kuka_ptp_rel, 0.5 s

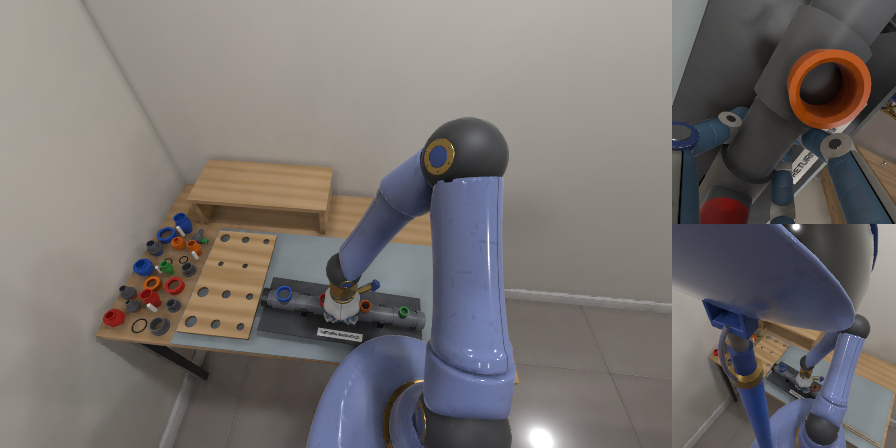R joints -3 43 34 137 -75 22 -76, 305 173 64, -2 1 -100, -100 0 2, 16, tips 0 -39 146, 5 0 146, -4 1 146. Torso joints 584. Base. Camera 18 160 841, 61 6 -79, 10 -100 0

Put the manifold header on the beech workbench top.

PTP_REL {A1 2.81, A2 -0.59, A3 1.12, A4 -0.15, A5 2.38, A6 0.59, A7 -4.20}
GRIP(33.7)
